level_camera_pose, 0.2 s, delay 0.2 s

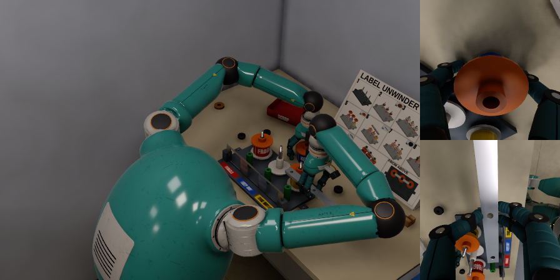R 284 1103 1131, 1 100 1, -83 1 -56, 17, tips 0 -17 144, 12 17 146, -12 17 146. L 313 1237 1442, -1 100 0, 97 1 -24, 78, tips 0 50 146, 12 -46 147, -12 -46 147. Base. Camera 2104, -1 63 78, 100 2 0
R571776533501600501417501444017t500500500i500500500m500500500 L578809610499600500597501476078t500500500i500500500m500500500 B500500500

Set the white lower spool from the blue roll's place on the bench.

R571776533501600501417501444002t500532482i500469484m500469484 L578805610499600500597501476090t500505500i500494500m500493500
